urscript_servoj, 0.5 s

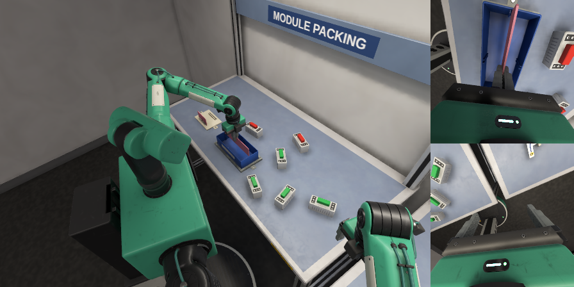R joints 98 61 -79 119 102 -104 59, 479 -293 1142, 0 0 -100, 0 -100 0, 110. L joints -35 98 22 128 87 -75 -34, 403 419 961, 0 0 -100, 97 24 0, 2. Torso joints 663. Base. Camera 164 -424 1844, 11 69 -71, 94 -30 -15
servoj([1.7119, 1.0694, -1.3726, 2.0708, 1.7885, -1.8186, 1.0353]) # right
rq_move(0) # right
servoj([-0.6178, 1.7175, 0.3879, 2.2323, 1.5208, -1.3137, -0.5856]) # left
rq_move(249) # left
set_torso([0.663])
set_base([0.000, 0.000, 0.0000])

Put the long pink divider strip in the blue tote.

servoj([-0.6504, 1.7327, 0.3736, 2.2265, 1.4996, -1.2690, -0.5781]) # left
rq_move(255) # left
